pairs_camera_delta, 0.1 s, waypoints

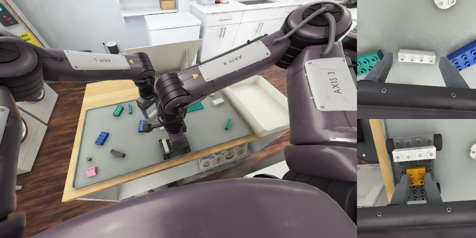R -18 96 514, -1 59 81, -34 -76 55, 24. L -142 -40 645, -1 58 81, -60 65 -47, 78. Base. Head -12 54. Camera 539, 0 -58 -81

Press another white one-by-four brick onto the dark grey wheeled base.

R: position x=+0 y=+3 z=+4 rotation rx=+0.4 ry=-0.2 rz=-0.5 grip=-24 | L: position x=+0 y=+4 z=+7 rotation rx=+0.1 ry=+0.1 rz=-0.7 | base forward=+0 left=+0 turn_left=+0.0 | head pan=-0.7 tilt=+0.0
